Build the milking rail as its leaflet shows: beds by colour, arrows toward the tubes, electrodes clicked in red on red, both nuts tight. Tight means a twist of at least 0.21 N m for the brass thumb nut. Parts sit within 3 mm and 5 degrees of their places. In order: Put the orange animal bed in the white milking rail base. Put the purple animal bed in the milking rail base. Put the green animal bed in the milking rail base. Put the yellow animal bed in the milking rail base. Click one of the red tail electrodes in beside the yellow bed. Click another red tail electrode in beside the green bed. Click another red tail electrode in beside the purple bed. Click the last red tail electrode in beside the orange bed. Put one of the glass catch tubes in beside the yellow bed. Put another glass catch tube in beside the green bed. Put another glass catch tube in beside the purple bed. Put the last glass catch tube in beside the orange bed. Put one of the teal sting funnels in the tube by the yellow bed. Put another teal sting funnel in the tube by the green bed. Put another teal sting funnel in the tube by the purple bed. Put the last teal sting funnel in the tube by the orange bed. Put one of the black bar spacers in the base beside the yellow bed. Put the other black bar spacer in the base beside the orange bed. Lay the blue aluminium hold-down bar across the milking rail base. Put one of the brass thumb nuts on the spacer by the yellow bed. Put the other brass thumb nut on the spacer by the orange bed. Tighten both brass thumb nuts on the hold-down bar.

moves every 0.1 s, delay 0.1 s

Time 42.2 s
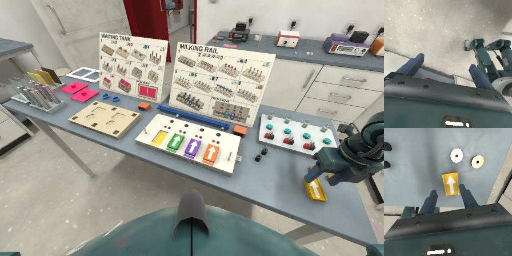C545 R596606303500600500599500483054e636538242 L382568280500600499598500481110e372537211 E500545

R502516499
R499508500
R499502501
hold
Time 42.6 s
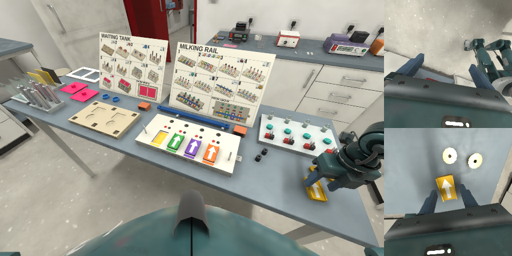C545 R597612302500600501598500480054e636538240 L382568280500600499598500481110e372537211 E500545

hold
hold
R499504499
R498509498
R498511498
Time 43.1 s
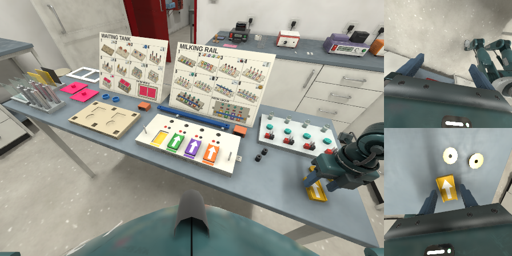C545 R597613302500600501598500480054e636538241 L382568280500600499598500481110e372537211 E500545

R499509498
R500506499
hold
hold
